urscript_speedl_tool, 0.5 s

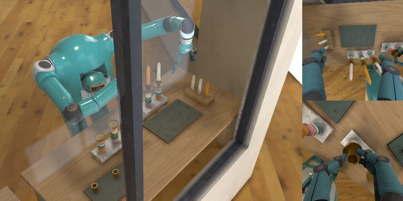R -126 1256 1292, 0 100 0, 7 0 -100, 20, tips 0 -21 145, 12 17 147, -12 16 146. L 183 1038 1447, 0 100 0, -74 0 -67, 126, tips 0 75 145, 12 -74 147, -12 -74 147. Base. Camera 1432, 1 67 75, 100 -1 0

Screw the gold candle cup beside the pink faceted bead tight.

speedl(in_tool([0.000, 0.000, 0.000, 0.00, 0.00, 0.00]), a=5) # right
rq_move(190) # right
set_thumb([0.000, -0.047, 0.014]) # right
set_index([0.000, 0.039, 0.010]) # right
set_middle([0.000, 0.040, 0.010]) # right
speedl(in_tool([0.000, 0.000, 0.000, 0.00, 0.00, 0.00]), a=5) # left
rq_move(0) # left
set_thumb([0.000, 0.000, 0.000]) # left
set_index([0.000, 0.000, 0.000]) # left
set_middle([0.000, 0.000, 0.000]) # left
set_base([0.000, 0.000, 0.000])
